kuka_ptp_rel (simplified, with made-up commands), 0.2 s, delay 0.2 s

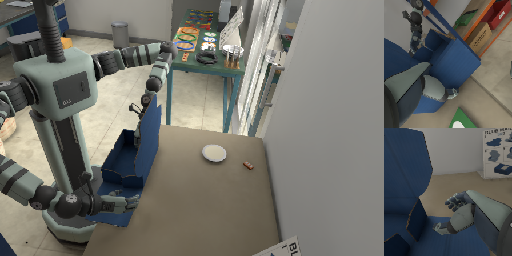R joints 99 44 49 81 -11 -30 -23, 579 -116 876, -25 80 -55, 95 31 2, 51, tips 13 7 104, 18 71 106, 3 71 106, -10 71 102. L joints 112 57 56 133 33 8 -83, 385 119 834, 1 -2 -100, -48 88 -2, 18, tips 13 -23 105, 17 -55 104, 3 -53 104, -10 -50 102. Torso joints 655. Base. Camera 1037 -448 1628, -44 65 -62, 78 61 9

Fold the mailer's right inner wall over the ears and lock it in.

R: PTP_REL {A1 5.55, A2 2.95, A3 -4.63, A4 6.28, A5 0.97, A6 4.76, A7 -7.87}
R: GRIP(80.5)
R: SET_thumb({thumb_x -0.1, thumb_y -6.7, thumb_z -0.9})
R: SET_index({index_x 0.0, index_y 6.5, index_z -0.9})
R: SET_middle({middle_x 0.0, middle_y 6.8, middle_z -0.4})
R: SET_ring({ring_x 0.0, ring_y 5.9, ring_z 0.1})
L: PTP_REL {A1 0.07, A2 -0.04, A3 0.04, A4 -0.01, A5 0.06, A6 -0.06, A7 0.09}
L: GRIP(3.3)
